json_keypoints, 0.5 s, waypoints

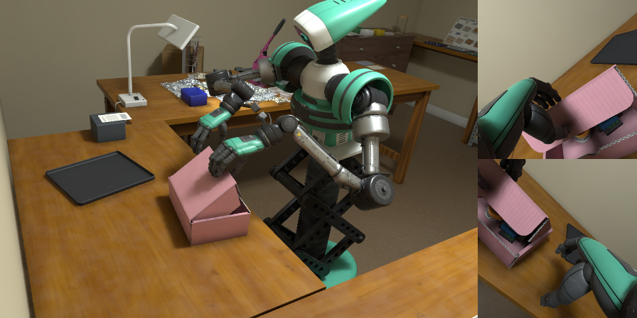R 500 17 937, 14 3 -99, 97 19 14, 84, tips 15 -3 124, 24 96 126, 6 96 125, -10 40 66, -21 39 59. L 552 225 970, 39 -4 -92, -92 8 -39, 45, tips 15 -17 124, 21 -77 125, 4 -77 125, -12 -77 121, -28 -79 109. Base. Camera 1005 1116 1525, -44 -78 -46, -89 45 8
{"right": {"points": [483.7, 14.0, 1056.0, 449.8, 7.4, 929.9, 550.8, 26.6, 944.5], "thumb": [14.7, -2.8, 124.5], "index": [23.6, 95.9, 125.6], "middle": [6.2, 96.2, 125.4], "ring": [-10.0, 40.4, 65.8], "little": [-21.1, 39.1, 59.3]}, "left": {"points": [504.6, 229.9, 1080.0, 521.7, 228.2, 956.8, 581.6, 222.7, 982.5], "thumb": [15.0, -16.7, 124.3], "index": [21.1, -77.0, 125.3], "middle": [3.6, -77.0, 125.1], "ring": [-12.3, -77.3, 121.5], "little": [-27.5, -78.8, 109.2]}, "base": [0.0, 0.0, 0.000]}

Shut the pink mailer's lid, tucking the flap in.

{"right": {"points": [484.6, 14.0, 1055.6, 450.4, 7.8, 929.6, 551.5, 26.1, 944.0], "thumb": [14.8, -2.0, 124.5], "index": [23.6, 96.1, 125.6], "middle": [6.2, 95.8, 125.4], "ring": [-10.1, 40.4, 66.0], "little": [-21.5, 39.5, 59.0]}, "left": {"points": [468.1, 233.0, 1028.7, 504.1, 229.8, 909.8, 558.8, 224.7, 944.2], "thumb": [14.9, -17.2, 124.3], "index": [21.1, -77.1, 125.2], "middle": [3.1, -76.1, 125.1], "ring": [-12.2, -77.5, 121.5], "little": [-27.6, -79.0, 109.2]}}
